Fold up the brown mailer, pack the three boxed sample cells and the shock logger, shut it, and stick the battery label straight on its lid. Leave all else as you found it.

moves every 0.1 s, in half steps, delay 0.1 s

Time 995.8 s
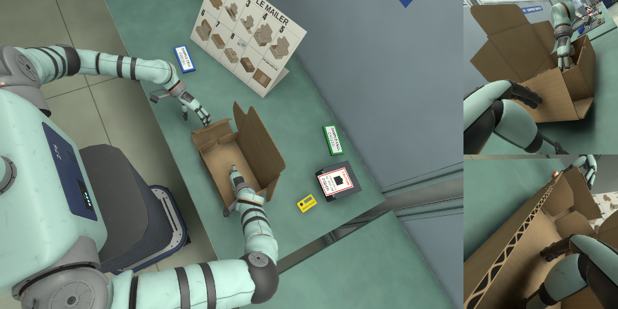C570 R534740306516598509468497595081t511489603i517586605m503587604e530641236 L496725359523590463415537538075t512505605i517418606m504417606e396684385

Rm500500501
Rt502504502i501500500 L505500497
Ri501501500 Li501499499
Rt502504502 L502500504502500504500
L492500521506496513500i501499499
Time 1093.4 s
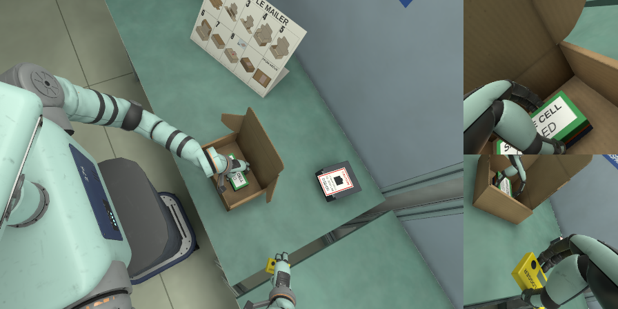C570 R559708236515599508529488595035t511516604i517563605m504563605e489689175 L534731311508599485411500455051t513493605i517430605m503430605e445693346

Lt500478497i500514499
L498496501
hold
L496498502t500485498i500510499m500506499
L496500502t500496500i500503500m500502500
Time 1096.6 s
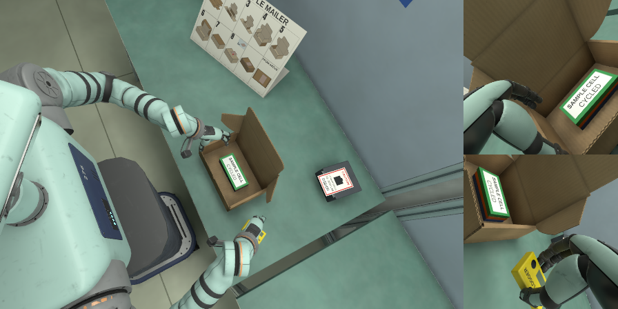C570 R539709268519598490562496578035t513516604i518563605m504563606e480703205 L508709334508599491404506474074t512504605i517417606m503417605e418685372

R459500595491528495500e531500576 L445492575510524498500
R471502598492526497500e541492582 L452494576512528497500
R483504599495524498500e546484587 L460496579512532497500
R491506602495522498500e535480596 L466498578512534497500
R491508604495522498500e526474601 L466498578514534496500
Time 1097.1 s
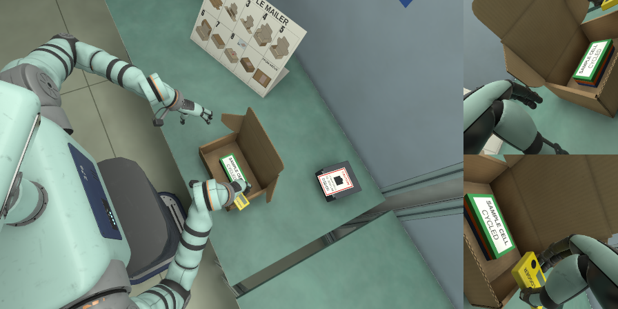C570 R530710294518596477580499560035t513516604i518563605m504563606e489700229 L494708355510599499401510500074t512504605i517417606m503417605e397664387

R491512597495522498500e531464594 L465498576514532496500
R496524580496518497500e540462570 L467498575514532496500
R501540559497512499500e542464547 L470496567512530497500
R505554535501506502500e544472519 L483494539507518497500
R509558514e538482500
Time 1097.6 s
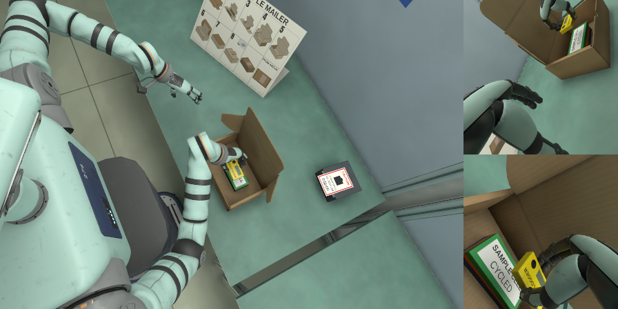C570 R529718317517593468589500546035t513516604i518563605m504563606e498691247 L485708376515599507405512530074t512504605i517417606m503417605e390642393

R506554499e521492492
R503540496e510498493 L498496496
R500520496
Rm500492497
hold
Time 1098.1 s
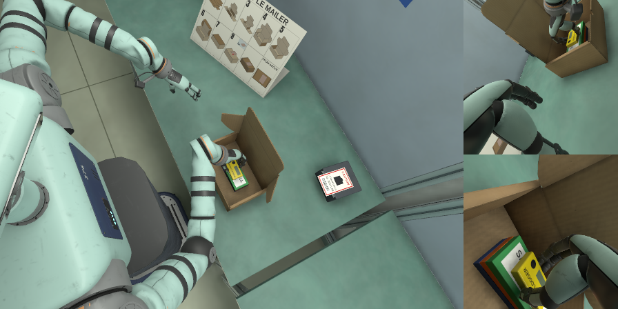C570 R530728318516594469589500546035t513516604i518563605m504563606e501690246 L485708376515599508406512531074t512504605i517417606m503417605e389642393

hold
hold
hold
L499496494
hold
hold
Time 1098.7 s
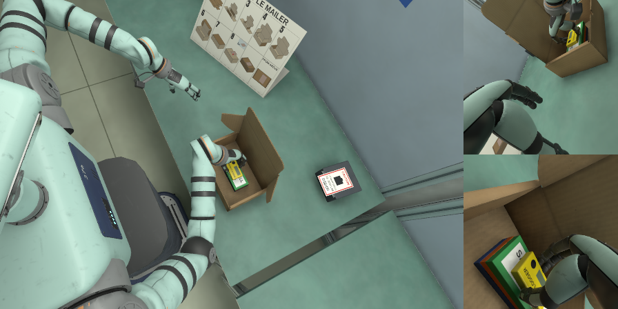C570 R530728318515594470589500546034t513516604i518563605m504563605e501690245 L485708376515599508406512531074t512504605i517417606m503417605e390642393

Rt501520495i500489498
Rt500510498i500495499m500496499
R499498498t500499500i499500500m500500501
Ri500501500m500501500
Rt500499500i500501500m500502500
Rt500499500i500502500m500502499
Rt500497500i500503500m500503500
Rt500491500i500510500m500508500
Rt500491500m500509500
hold
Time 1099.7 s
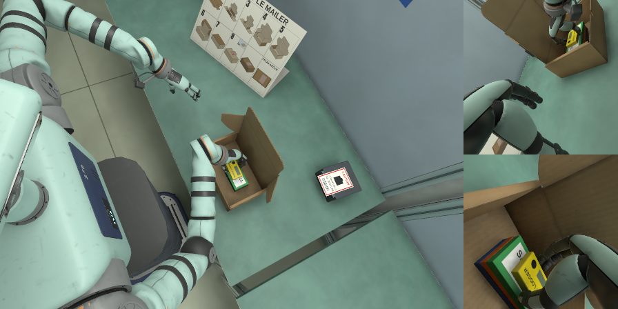C570 R530729318515594470589500546050t513508604i517571606m504570605e501690245 L485708376515599508406512531074t512504605i517417606m503417605e390642393

hold
Rt500499500
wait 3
R498496496
hold
R499496498
R499494498
R498478496
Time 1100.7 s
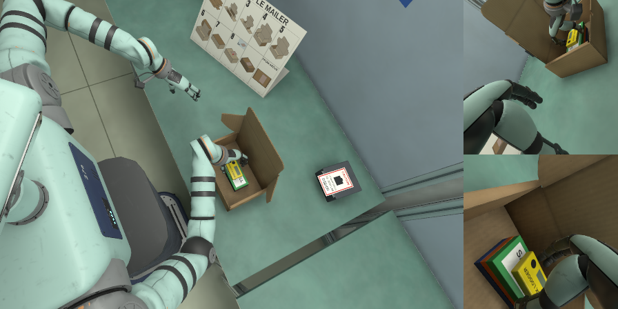C570 R530728318515594470589500546059t513504604i517575605m504575605e501690246 L485708376515599508406512531074t512504605i517417606m503417605e390642393

R496452495e500498504
R496436486e508496498
R494434474e504502489
R496444453500494500500
R501458431503486501500
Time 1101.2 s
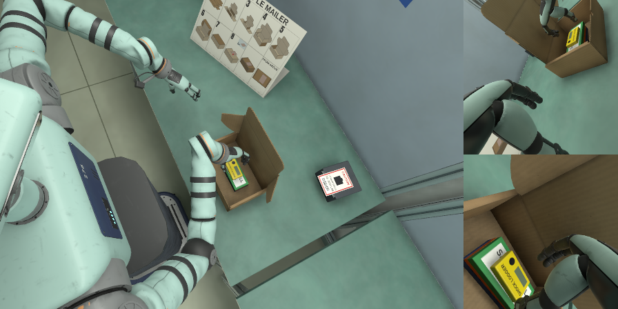C570 R529715314516594471589500546059t513504604i517575605m504575605e502691242 L485708376515599508406512531074t512504605i517417606m503417605e390642393

R505474413505482502500
R509482403505482502500 L500496496
R511486397504482503500
R512488399504482503500
R514490403504482503500
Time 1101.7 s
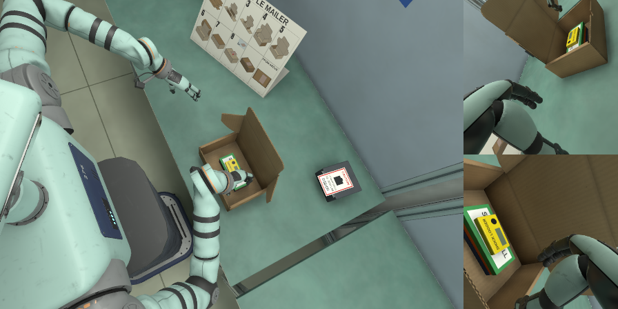C570 R532709290518596479579498561059t513504604i517575605m504575605e505695213 L485708376515599508406512531074t512504605i517417606m503417605e390642393

R517492406504482503500e522464374
R523494409505476502500
R530496415508470503500
R538498420509468505500
R541496423510468506500
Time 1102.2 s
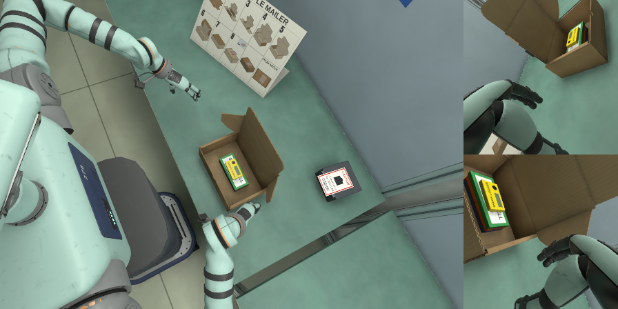C570 R539708267520597489563496577059t513504604i517575605m504575605e511678178 L485708376515599508406512531074t512504605i517417606m503417605e390642393

R542496425512468506500
R542498425511466504500
R542498425511466504500
R541498428511466504500
R534494446510478502500
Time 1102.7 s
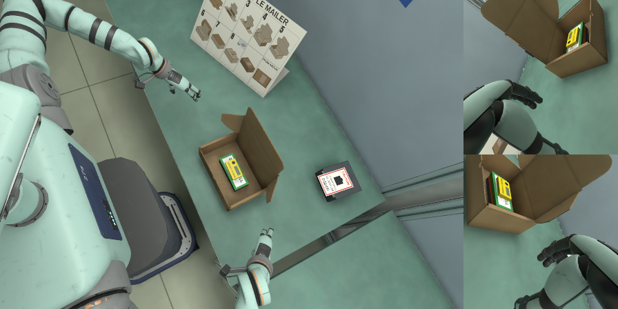C570 R549708250517599502539491592059t513504604i517575605m504575605e510656159 L485708376515598508406512531074t512504605i517417606m503417605e390642393

R518494474
R506498493502498499500
hold
hold
R497496499
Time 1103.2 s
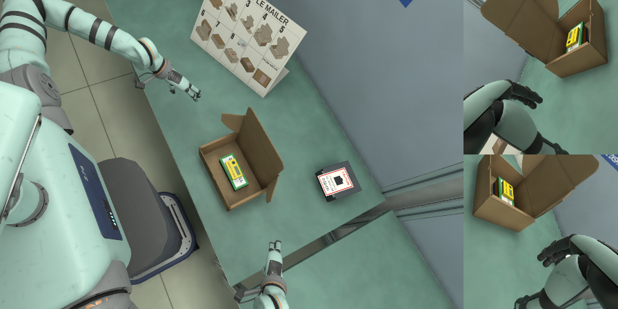C570 R554708243516598508529487595059t513504604i517575605m504575605e510645155 L485708376515599508406512531074t512504605i517417606m503417605e390642393

R497496499 L501496497
L508496489502502499500e503522496
L519494480501506497500e504550489
L528492476503508496500e507576481
L531486477505506496500e509598467
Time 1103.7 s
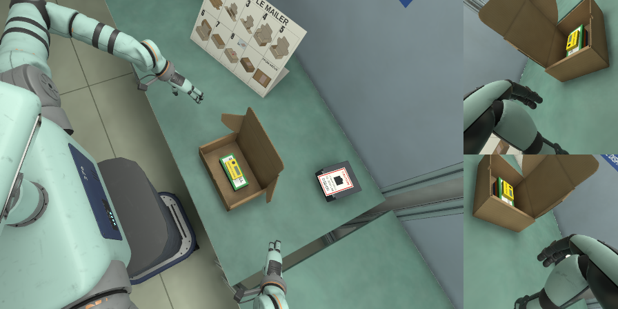C570 R554707243516598508529487595059t513504604i517575605m504575605e510645155 L490707372517598508407513535074t512504605i517417606m503417605e391652391

L526484481503504496500e507614450
L514484493501502497500e506618433
L497490508501498497500e504614420
L480498518500494500500e503602412
L466506523500492504500e504584414
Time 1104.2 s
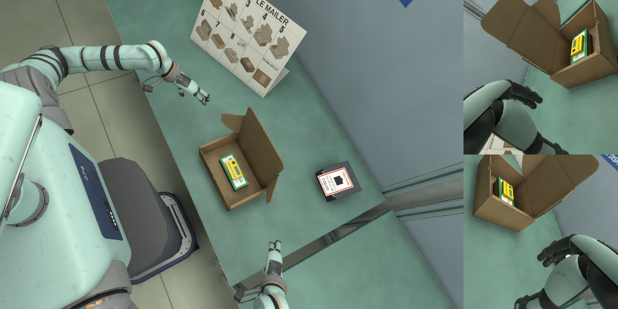C570 R554708243516598508529487595059t513504604i517575605m504575605e510645155 L492705372519598508408515535074t512504605i517417606m503417605e392682372

L464512522498492505500e504562425
L469514515498494505500e503540445
L480508509e502520471
Le501506488
hold
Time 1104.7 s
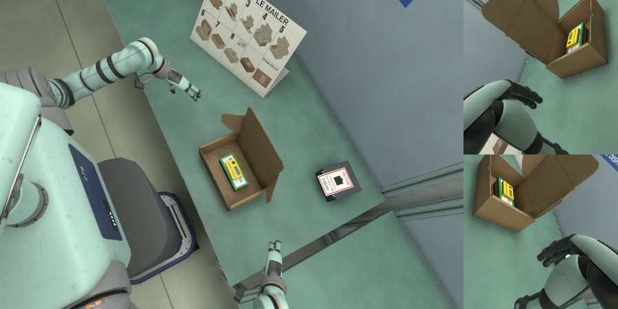C570 R554707243516598508529487595059t513504604i517575605m504575605e510645155 L485707376516598508406513531074t512504605i517417606m503417605e393692359

hold
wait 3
L496498502
hold
hold
L498498501
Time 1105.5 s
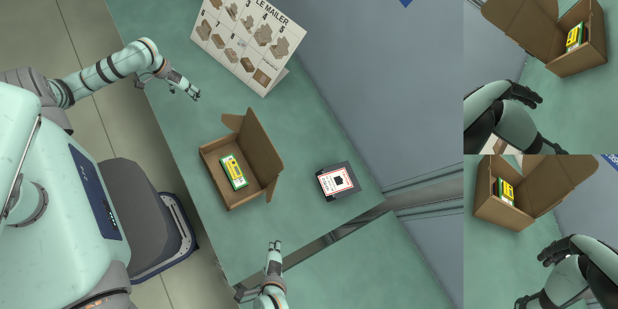C570 R554707243516598508529487595059t513504604i517575605m504575605e510645155 L485708376515598508406512531074t512504605i517417606m503417605e393692360

R499496503
R497496512500498500500e498524505
R497494526501494497500e493552512
R498490534501494497500e485578520
R501486535500494496500e476598529
R503484525502496495500e463612539
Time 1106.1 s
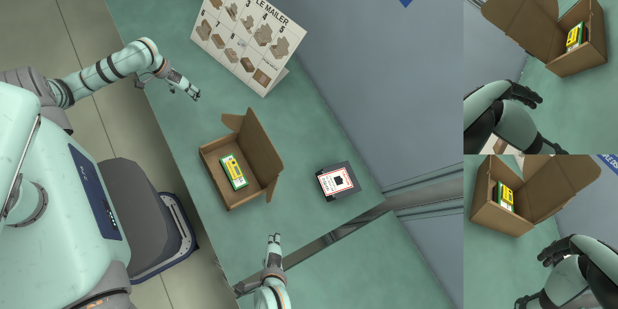C570 R554706249517598509526486596059t513504604i517575605m504575605e509655158 L485708376515598508406512531074t512504605i517417606m503417605e393692360

R503486507e450616548
R503494488499504498500e441608557
R501502473498506501500e437592559
R495510465497506504500e441574557
R493514466495506504500e453554546
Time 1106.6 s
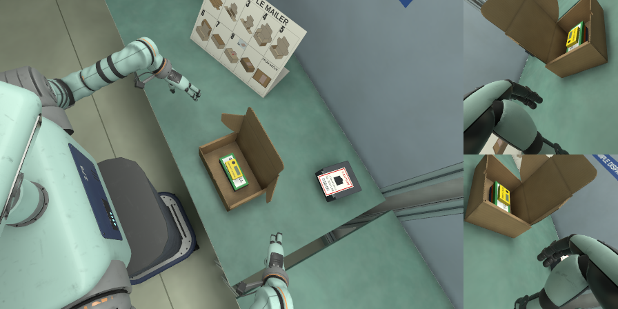C570 R555706246517598510527486595059t513504604i517575605m504575605e491688174 L485708376515598508406512531074t512504605i517417606m503417605e393692360

R493510477497506504500e470532530
R495502489e486512513
R498498496
R500498500
hold
Rt500499500i500501500m500501500 Lt501502500i500498500m501499500
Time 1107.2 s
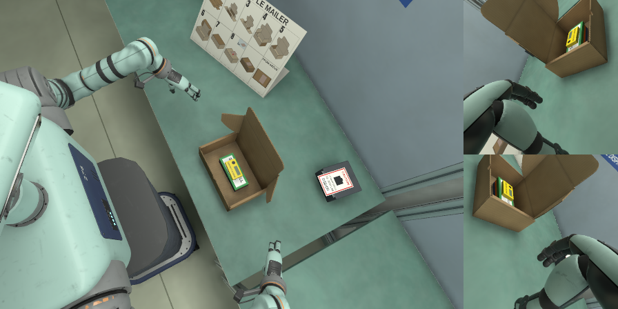C570 R554708243516598508530487595059t513504604i517575605m504575605e487692178 L485708376515598508406512531074t512504605i517417606m503417605e393692360

R496484506504504509500 L502494486508504494500t501503500i500497500m501498500
R492468517508512523500 L506490466519510484500
R490462520511516528500 L510488455526512479500t500501500m500498500
R490460520514518529500 L511488453527512478500
R488460521514518529500 L511486453526512479500e491522444
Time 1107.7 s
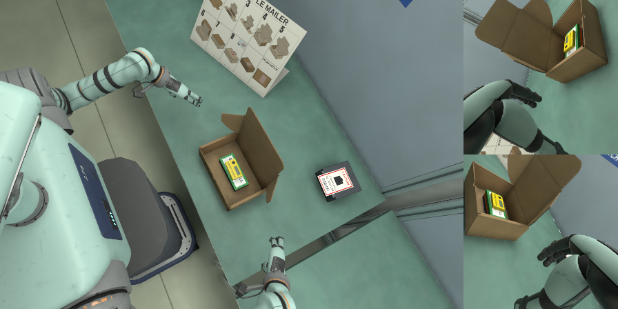C570 R552702247500599514541488591060t513503604i517576605m504575605e492689177 L487706370527594521410517540080t513507604i518414605m504415605e392695353

R489460523512518530500 L509488454526514479500e491518444
R489460523512518530500 L508490456527514478500e488514446
R489460523514518529500 L509488458527512478500e486510447
R489460523514516529500 L510488455526512479500e486508451
R489460523514516529500 L510490455526514481500e483504455
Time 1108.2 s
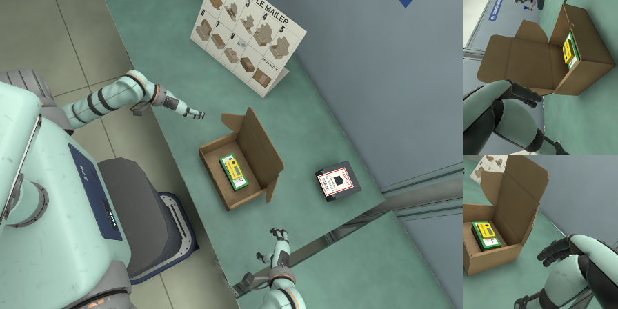C570 R548691253476593527559492581060t513503604i517576605m504575605e500685176 L491703358548578539419522555080t513507604i517414605m504414605e389700338

R491462522514518529500 L510490455526514479500
R492462526514518529500 L510490455527512478500
R503464534517518527500e520502519 L508490456527512478500
R521468543522518523500e519514535 L509490458526514479500
R531470552524520518500e517518545 L510492460526514479500
